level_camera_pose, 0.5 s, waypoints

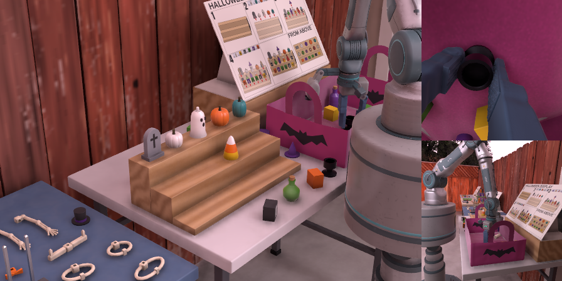R 421 837 1859, 0 100 0, -100 0 -5, 34. Base. Camera 861, 0 43 90, 100 1 0
R605709715500600500400500495034 B500500500

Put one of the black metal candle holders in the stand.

R605704715500600500400500494022 B500501500
